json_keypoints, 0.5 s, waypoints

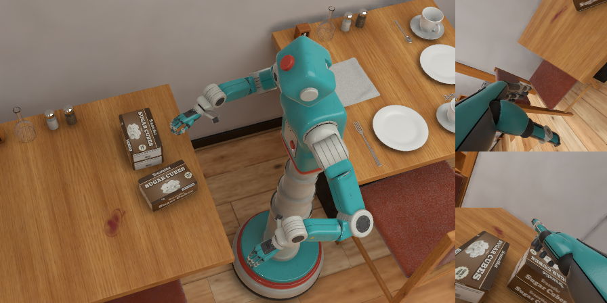R 372 -168 920, 36 39 -85, 93 -5 37, 0, tips 42 63 52, 15 53 69, 3 55 73, -9 52 70, -21 45 60. L 275 292 902, 0 0 -100, -100 0 0, 63, tips 10 8 81, 14 -69 82, 3 -70 83, -8 -70 80, -19 -69 68. Camera 680 891 2547, -22 -50 -84, -94 33 5
{"right": {"points": [328.1, -214.6, 1021.7, 362.4, -167.5, 916.3, 380.9, -168.5, 923.8], "thumb": [42.0, 63.4, 52.2], "index": [15.5, 53.1, 69.4], "middle": [3.3, 55.4, 73.2], "ring": [-8.9, 52.0, 70.2], "little": [-21.1, 45.5, 60.4]}, "left": {"points": [275.6, 291.5, 1022.0, 233.7, 291.6, 902.1, 317.1, 291.7, 901.9], "thumb": [10.0, 7.6, 81.3], "index": [13.9, -69.4, 82.1], "middle": [2.7, -69.7, 82.7], "ring": [-8.3, -70.3, 80.2], "little": [-18.6, -68.6, 67.6]}}

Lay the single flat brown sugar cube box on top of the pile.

{"right": {"points": [328.3, -214.4, 964.4, 362.6, -167.4, 859.0, 381.1, -168.4, 866.5], "thumb": [41.9, 63.6, 52.1], "index": [15.5, 53.0, 69.3], "middle": [3.4, 55.6, 73.0]}, "left": {"points": [275.5, 291.3, 964.5, 233.7, 291.5, 844.5, 317.1, 291.5, 844.4]}}
